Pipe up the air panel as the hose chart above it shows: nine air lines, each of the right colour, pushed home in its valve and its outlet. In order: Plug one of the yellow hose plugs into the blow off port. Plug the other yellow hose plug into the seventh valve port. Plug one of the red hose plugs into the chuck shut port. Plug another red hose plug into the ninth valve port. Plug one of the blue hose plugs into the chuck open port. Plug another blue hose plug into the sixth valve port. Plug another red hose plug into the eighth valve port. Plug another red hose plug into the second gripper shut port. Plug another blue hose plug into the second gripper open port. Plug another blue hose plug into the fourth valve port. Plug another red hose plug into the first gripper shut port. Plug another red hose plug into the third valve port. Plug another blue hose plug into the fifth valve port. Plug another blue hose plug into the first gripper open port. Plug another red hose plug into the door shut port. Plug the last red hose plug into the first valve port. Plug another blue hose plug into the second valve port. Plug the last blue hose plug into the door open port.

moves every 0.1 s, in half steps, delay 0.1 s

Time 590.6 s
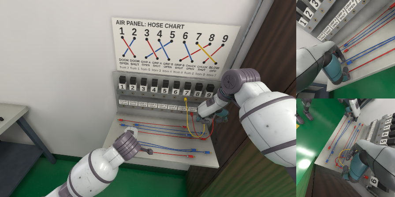C539 R581619354551585512416546530012t524535633i526581635m509554593e595585238 L481670356485598510498510401012t524464633i526419636m509445592e398673277

R511542487511536513500
R511540489513536513500
R511540487513536511500
R513542487513536511500
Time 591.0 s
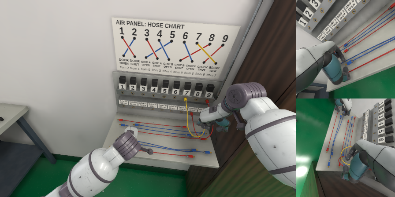C539 R583627350546588507423536553012t524535633i526581635m509554593e598591229 L481670356485598510498510401012t524464633i526419636m509445592e398673277

R511542487513536511500
R513542487513536511500
R511542487513534511500
R513540487513534511500
